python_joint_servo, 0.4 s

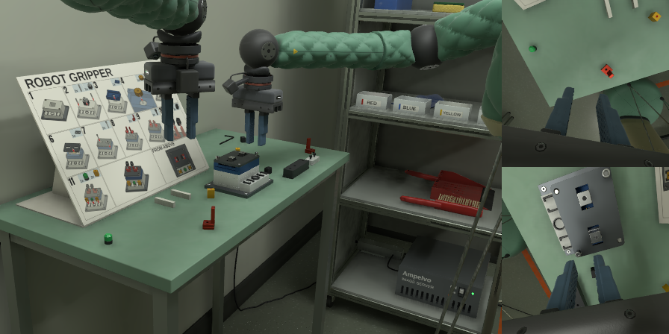R joints 67 12 -85 96 -112 92 -26, 667 174 904, -1 -1 -100, 95 32 -1, 22. L joints 36 86 -50 131 78 -82 35, 516 466 993, 0 0 -100, -16 -99 0, 30. Torso joints 777. Base. Camera -243 906 1224, 74 -59 -32, -61 -79 4
right.servo_j([1.165, 0.215, -1.492, 1.681, -1.961, 1.603, -0.455])
right.gripper.move(0.022)
left.servo_j([0.634, 1.499, -0.877, 2.282, 1.358, -1.423, 0.612])
left.gripper.move(0.030)
torso.move(0.777)
base.move(0.000, 0.000, 0.000)

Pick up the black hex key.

right.servo_j([1.151, 0.229, -1.399, 1.553, -1.980, 1.625, -0.001])
